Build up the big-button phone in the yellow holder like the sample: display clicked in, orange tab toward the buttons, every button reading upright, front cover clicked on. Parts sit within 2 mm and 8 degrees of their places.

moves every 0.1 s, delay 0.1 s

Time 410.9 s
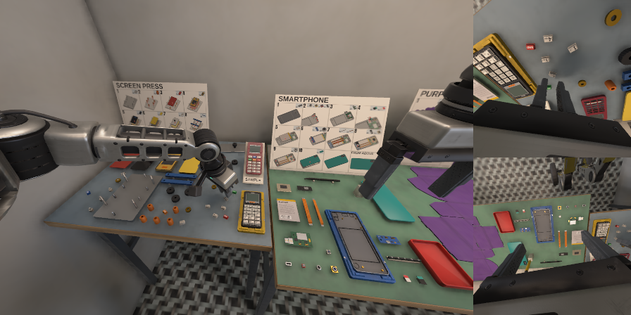C537 R568552294500600500400500495110e625527262 L491605337518597517429500571019e418534298

hold
hold
L500500499
hold
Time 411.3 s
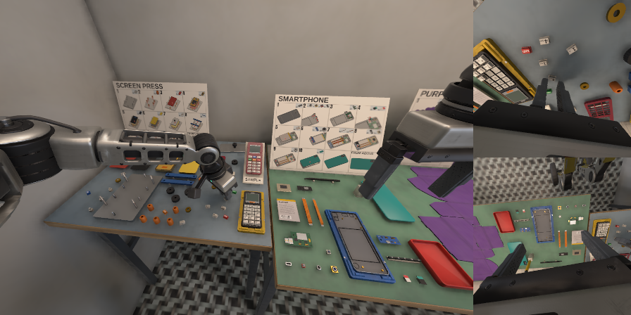C537 R568552294500600500400500495110e625527262 L491607337518597517430500571019e418535298

L500500500
hold
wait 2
L501503500
L502506501
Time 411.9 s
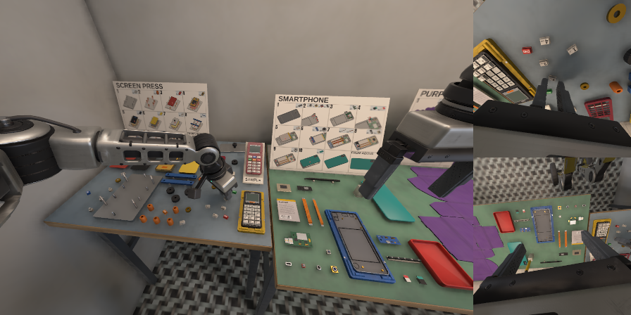C537 R568552294500600500400500495110e625527262 L491608337518597517430500571019e418535298

L501506501
L500505500
hold
L500502500
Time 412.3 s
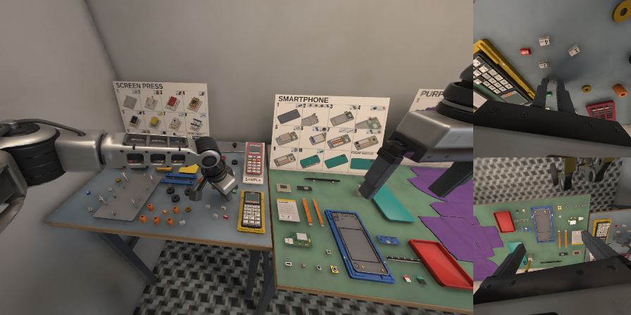C537 R568552294500600500400500495110e625527262 L491610337518597517430500571019e419536298

hold
hold
hold
L500500499500500500492
hold
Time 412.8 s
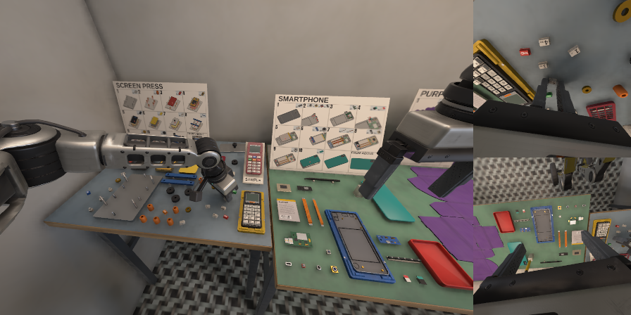C537 R568552294500600500400500495110e625527262 L491610337518597517430500571018e419537298

L500500500
L500500501500500501495
hold
L500500500500500500495
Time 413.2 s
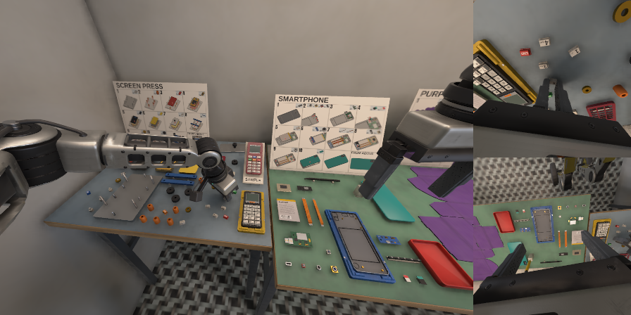C537 R568552294500600500400500495110e625527262 L491610337517597517430500571013e419537298

hold
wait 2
L501500499
L501494499
L503484498e500489501
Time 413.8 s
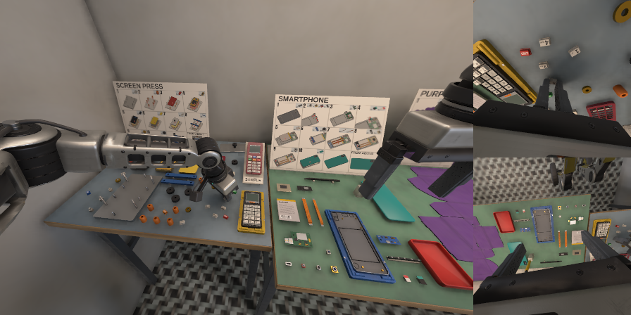C537 R568552294500600500400500495110e625527262 L491610337517597517430500571012e419537298

L509479492497493500500e507485502
L520481481491480501500e519488506
L528487473486470500500e525493507
L532493469485467498500
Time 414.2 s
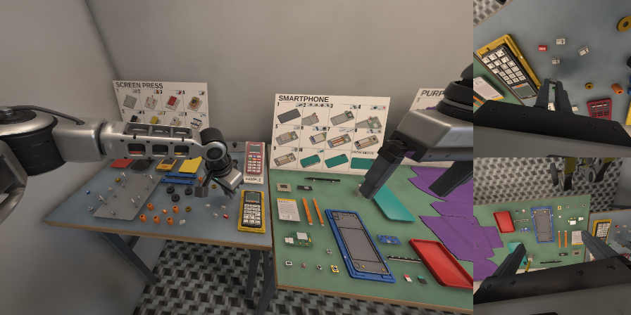C537 R568552294500600500400500495110e625527262 L496602333515598513421504561012e423532299

L529499471487470497500
L525500477489475497500
L517502484492482497500
L509504492496490498500
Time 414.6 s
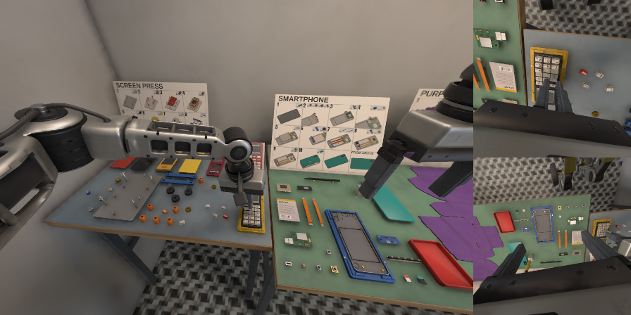C537 R568552294500600500400500495110e625527262 L509601321515599500403515519012e432532302

L504504496
hold
hold
hold
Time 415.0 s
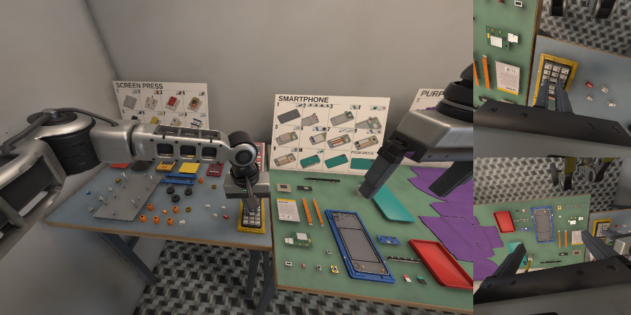C537 R568552294500600500400500495110e625527262 L511602319517599498402517510012e433534302

L500500500
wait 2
L500503500
L500506501
L500506501
L501505500
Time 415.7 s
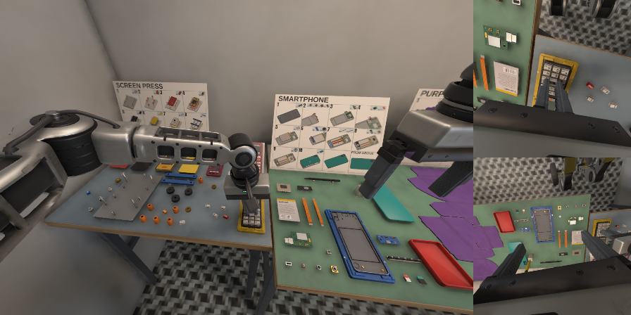C537 R568552294500600500400500495110e625527262 L511604319517599498402517510012e434535302

hold
L500502500
hold
L499501501
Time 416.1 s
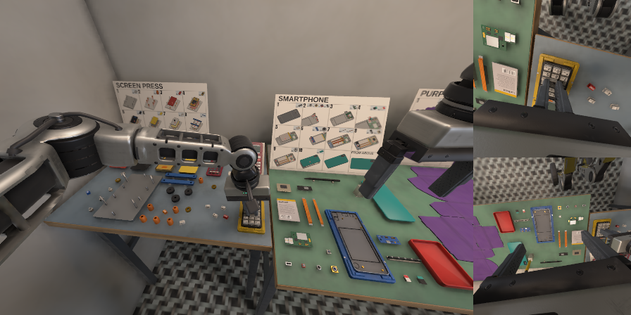C537 R568552294500600500400500495110e625527262 L511605319517599498402517510012e434535302

L498501502
hold
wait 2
L499500500
hold
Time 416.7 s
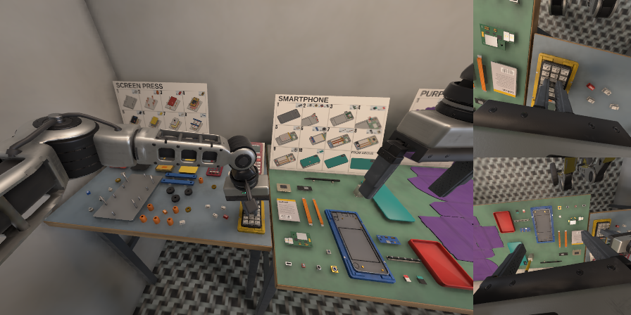C537 R568552294500600500400500495110e625527262 L511605319517599498402517510012e433535302

hold
hold
L499500501
hold
L498501501
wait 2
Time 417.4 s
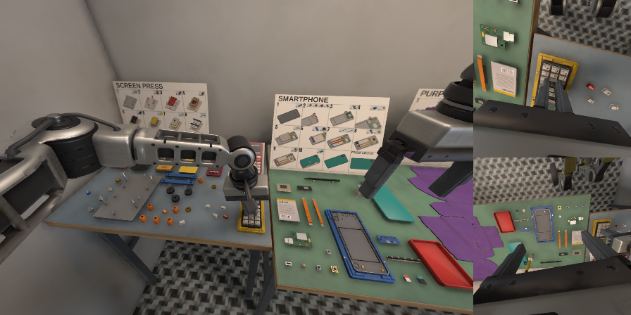C537 R567552294500600500400500495110e625527262 L511605319518598498402518510012e433536302

hold
L500500500500500500500
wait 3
L500500500500500500514
L500500500500500500507
hold
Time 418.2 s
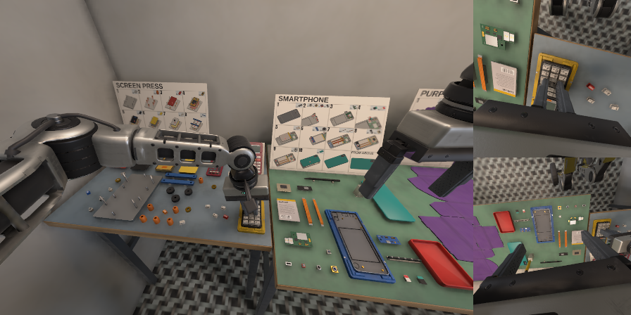C537 R568552294500600500400500495110e625527262 L511605319518598498402518509026e433536302

hold
L500500500
L499500500
L499499500
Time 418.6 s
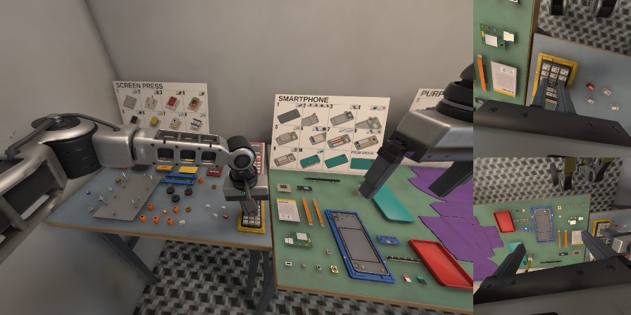C537 R568552294500600500400500495110e625527262 L511605319518598498402518509019e433536302

L500497500
L497495500501501501500
L489493501503503502500
L477494503507507503500
